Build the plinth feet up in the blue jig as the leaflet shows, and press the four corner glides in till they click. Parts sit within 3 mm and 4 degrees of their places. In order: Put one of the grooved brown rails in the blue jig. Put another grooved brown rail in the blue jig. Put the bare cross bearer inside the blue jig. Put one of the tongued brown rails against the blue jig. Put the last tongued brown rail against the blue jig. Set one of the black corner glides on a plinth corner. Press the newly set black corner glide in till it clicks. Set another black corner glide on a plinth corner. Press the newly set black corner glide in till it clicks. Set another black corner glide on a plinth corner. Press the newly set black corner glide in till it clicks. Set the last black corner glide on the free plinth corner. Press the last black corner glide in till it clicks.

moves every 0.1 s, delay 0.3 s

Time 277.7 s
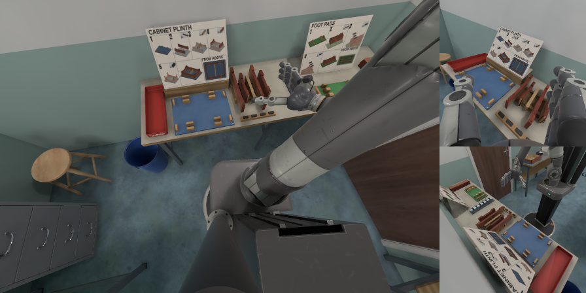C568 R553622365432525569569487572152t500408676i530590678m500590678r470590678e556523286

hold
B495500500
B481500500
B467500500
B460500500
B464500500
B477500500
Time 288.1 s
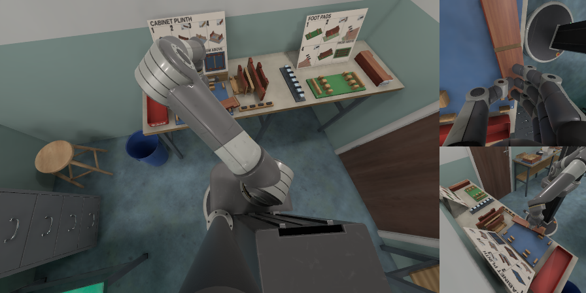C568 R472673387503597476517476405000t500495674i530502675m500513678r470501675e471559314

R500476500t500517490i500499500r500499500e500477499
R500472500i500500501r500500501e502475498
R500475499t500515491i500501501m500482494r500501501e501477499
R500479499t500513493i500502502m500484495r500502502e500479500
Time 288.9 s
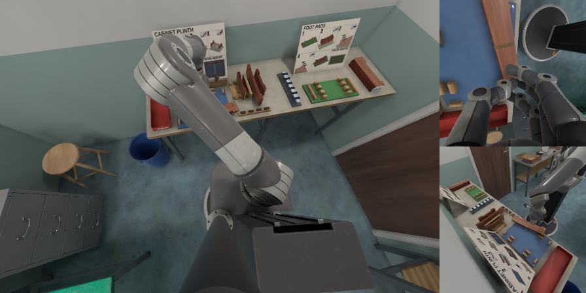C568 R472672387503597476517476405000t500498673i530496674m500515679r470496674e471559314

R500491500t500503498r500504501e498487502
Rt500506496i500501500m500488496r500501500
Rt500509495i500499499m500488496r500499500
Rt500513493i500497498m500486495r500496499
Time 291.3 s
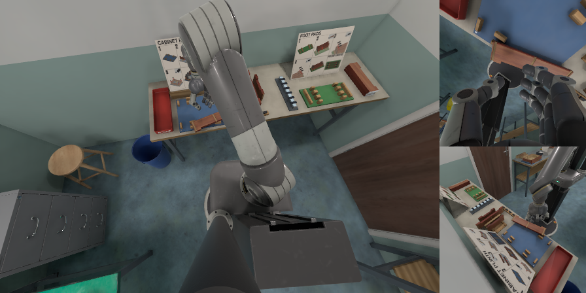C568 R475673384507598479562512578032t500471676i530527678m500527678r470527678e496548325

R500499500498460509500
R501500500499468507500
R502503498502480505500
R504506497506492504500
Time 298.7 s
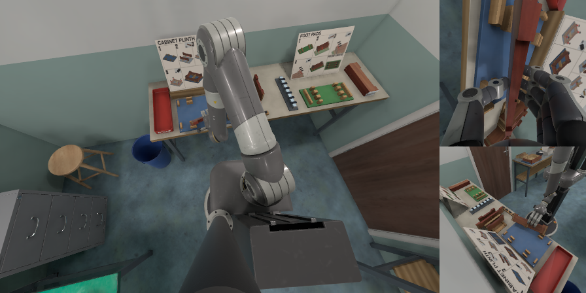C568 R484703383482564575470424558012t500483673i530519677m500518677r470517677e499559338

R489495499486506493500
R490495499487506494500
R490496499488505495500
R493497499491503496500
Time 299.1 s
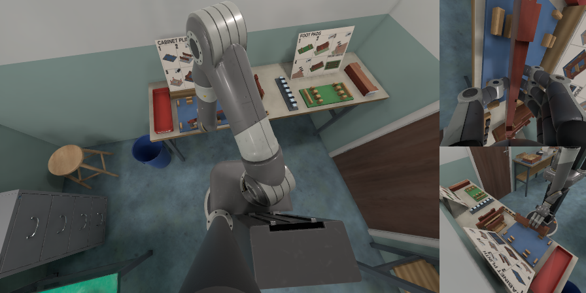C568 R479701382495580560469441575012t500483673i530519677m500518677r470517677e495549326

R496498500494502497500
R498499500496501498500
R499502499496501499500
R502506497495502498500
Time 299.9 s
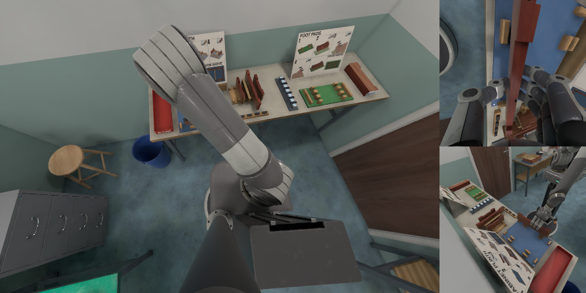C568 R476702380505591542472461588012t500483673i530519677m500518677r470517677e472553306

R490499502489503496500e470533480
R491500501488504496500e480528494
R494500501489504496500e488522503
R495501501491503497500e493516507
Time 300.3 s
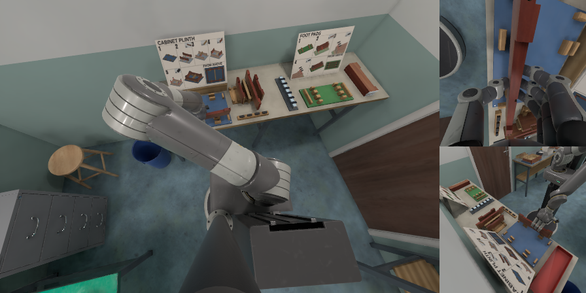C568 R471700381508595531474472592012t500483673i530519677m500518677r470517677e457565293

R497501501494501498500e497510507
Rt500518492m500487495
hold
R500498499
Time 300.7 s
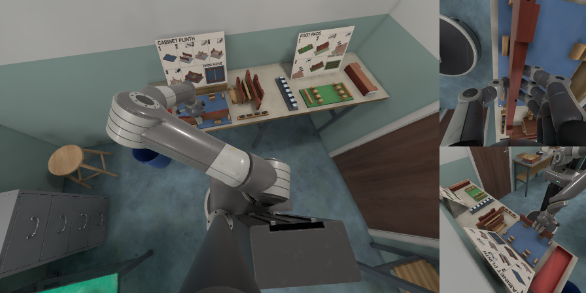C568 R468700381513598517477486596012t500483673i530519677m500518677r470517677e453572295

hold
R500500500500501499500
R500502499499502498500
R499504499499502498500
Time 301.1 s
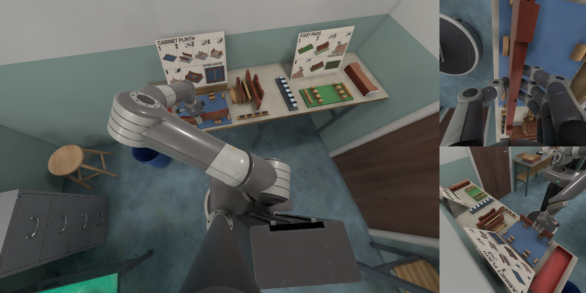C568 R468700381513598517477486596012t500483673i530519677m500518677r470517677e453572295

R500505500
R501507500
R501510500
R500513500
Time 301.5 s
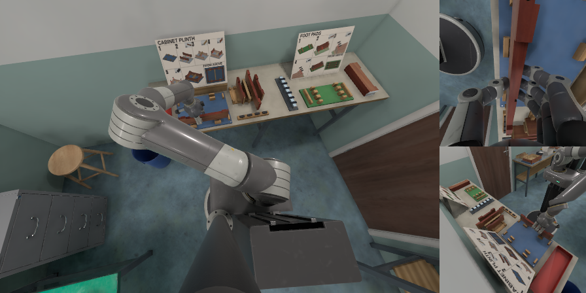C568 R468702381516598516478488597012t500483674i530519677m500518677r470517677e451575295

R500513500
R500511500
R500509499
R499507499
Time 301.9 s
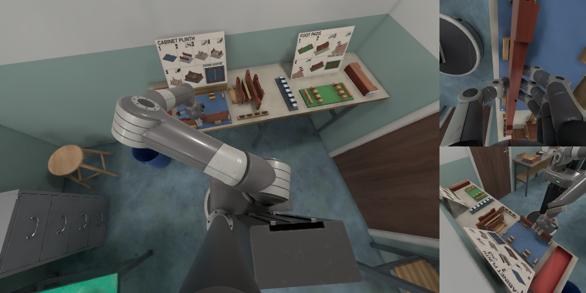C568 R468708381516598516478488597012t500483674i530519677m500518677r470517677e451578297

hold
hold
hold
Rt500509497i500494498m500494498r500494498
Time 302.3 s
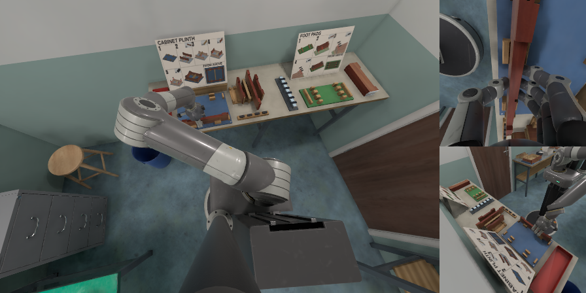C568 R468710381516597516478488597012t500483674i530519677m500518677r470517677e450580298

Rt500499500i500499500m500499500r500499500
R501499500t500499500i500502500m500501500r500501500
R501497500t500498500i500503500m500503500r500503500
R501487500t500497500i500504500m500504500r500504500e500495494
R500474500
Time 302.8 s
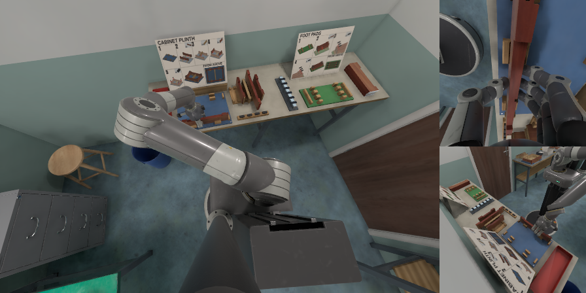C568 R468710381516597516478488597016t500480674i530520677m500520677r470518677e450580298

R500460500i500501500r500503500
R503454502500501500500t500496502i500501501m500502501r500502501
R513465510500506500500t500500501i500499500m500500501r500499500
R522481518501511500500t500498502i500499501r500500501
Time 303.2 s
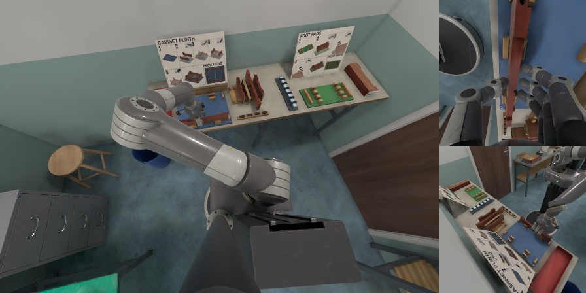C568 R468696381515597516478487597022t500478674i530523677m500523677r470522677e452573294

R530494525501515500500t500499501i500499500e502507519
R535499527502518501500e502512525
R537501528502518501500e504513527
R537501528502517501500e506513529
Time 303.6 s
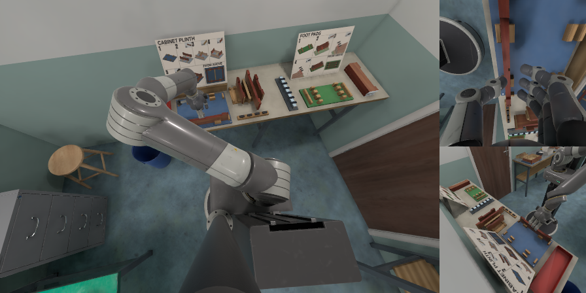C568 R477689388517597515493486599024t500476676i530523678m500523678r470522678e455570297

R537501528503518501500e507513529
R537501529503518502500e509513529
R537501527503518501500
R537500527503518501500
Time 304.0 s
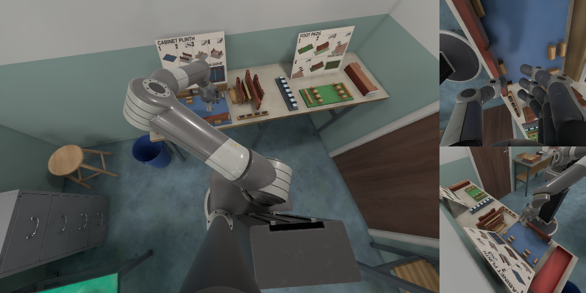C568 R493690400520597513521483596024t500476676i530523678m500523678r470522678e457576310

R536500528503517501500
R536501528503518501500
R536501528503518501500
R537500528503517502500e519517529
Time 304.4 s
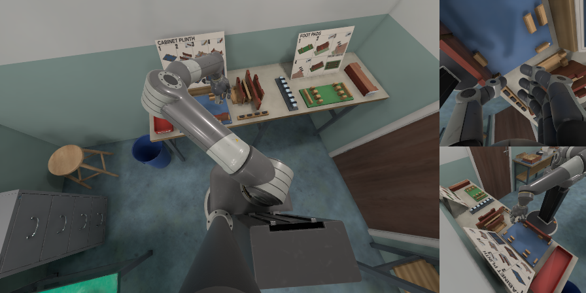C568 R509690411521597511547480586024t500476676i530523678m500523678r470522678e463582324

R537500528503517502500
R537500528503518501500
R536500528503518501500
R536501528503518501500
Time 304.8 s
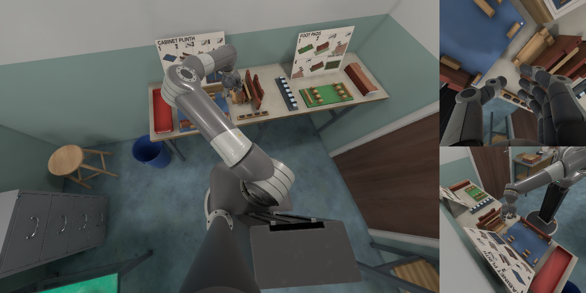C568 R526690425522597508571478567024t500476676i530523678m500523678r470522678e471590337

R536501529503517501500
R536501529503517501500
R535501528503518502500e537520524
R533501526503517502500e537521521
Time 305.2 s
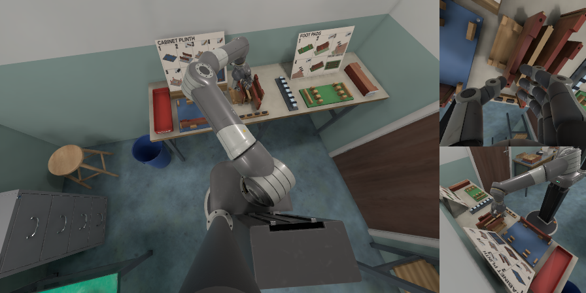C568 R540691436523597505585477547024t500476676i530523678m500523678r470522678e485598349

R528504521503514501500
R521507516503511501500
R513511511502506500500
R507514506
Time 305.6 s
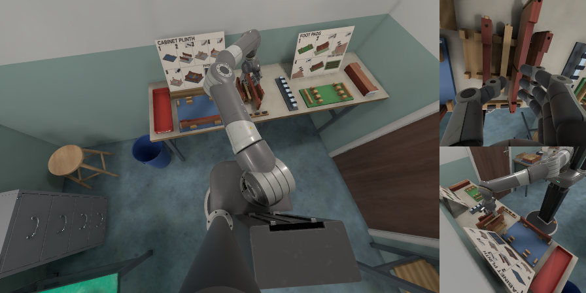C568 R553692447522598502595478523024t500476676i530523678m500523678r470522678e501607359

R503510502
hold
hold
hold
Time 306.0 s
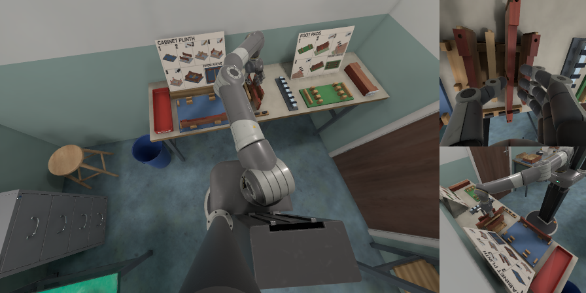C568 R557697451522598502596478517024t500476676i530523678m500523678r470522678e507612361

R502510496
R503520492
R502524493
R501521498t500505500i500496500m500495500r500495500
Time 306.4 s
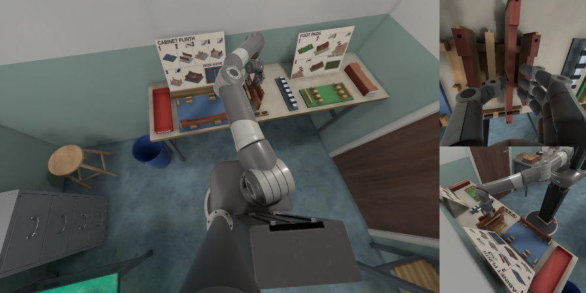C568 R558698450522597503596478517024t500476676i530523678m500523678r470522678e507612361

R501513500i500495500r500494500
R500505500t500506500m500494500r500494500
Rt500501500i500495500m500494500r500494500
Ri500499500m500499499r500499499
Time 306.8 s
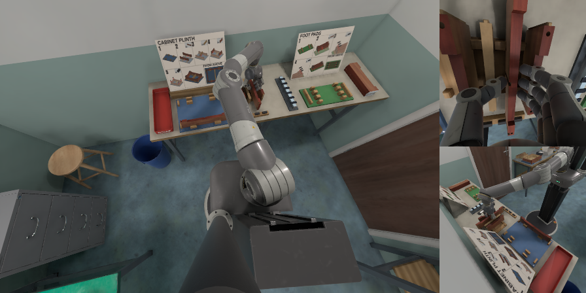C568 R558707448522597503596478517018t500479676i530520678m500520678r470519679e506616361

Rt500511496i500496498m500495498r500494497
Rt500521491i500492496m500491496r500490495
R500498500t500528487i500487495m500486495r500485494
R500492500t500526487
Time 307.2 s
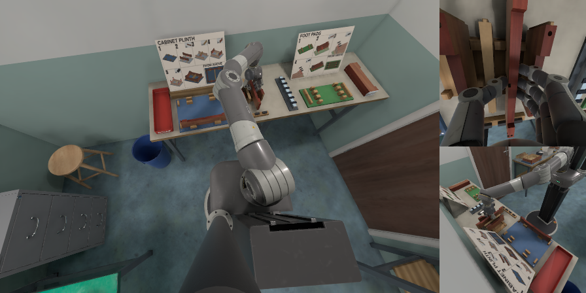C568 R558707448522598503596478517014t500480676i530517678m500517678r470517678e506616361

R501483500
R500472499e495487498
R500463499
R499461500
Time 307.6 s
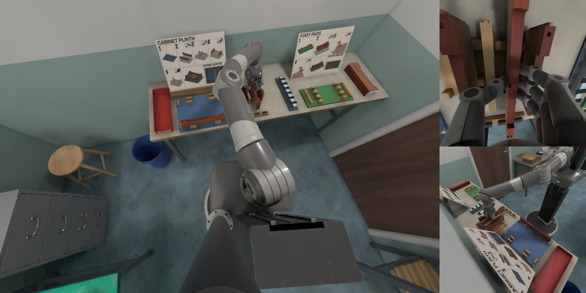C568 R558703448522598503596478518011t500482676i530517678m500516678r470516678e506614360

R500465500
R500474499
R500483500
R500492500
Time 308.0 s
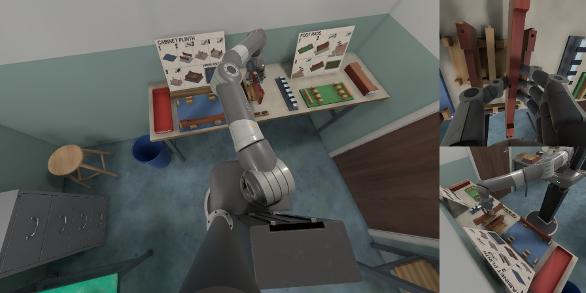C568 R558688448522597503596478517011t500482675i530517678m500517678r470516678e504605359

hold
hold
hold
R496499494500495501500
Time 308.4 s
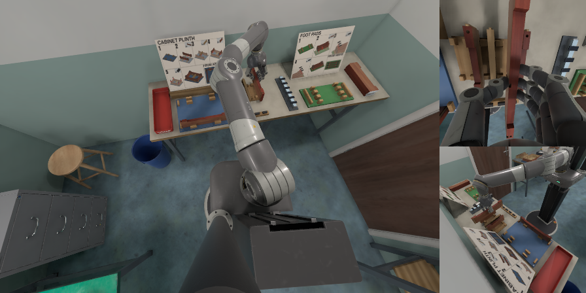C568 R558684448522597503596478517011t500482675i530517678m500517678r470516678e504603359

R491498488500490501500
R486497482500486500500e474485487
R483498478499483500500e472483484
R482499477499482501500
R483499476499481501500
